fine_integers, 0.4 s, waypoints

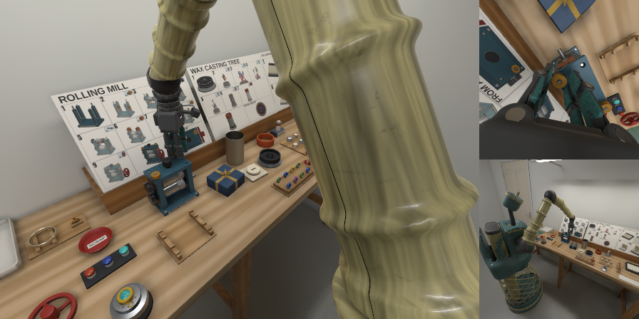R 773 -124 167, 0 1 -100, -87 50 0, 30. Base. Head -26 35. Camera 130 -38 568, 73 -35 -58, -44 -90 0
77317,-12361,16697,-15721,27188,98,2977,0,0,0,-4506,6182

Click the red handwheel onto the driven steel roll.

77314,-12325,17294,-15740,27189,93,3282,-9,0,-4,-4490,6182
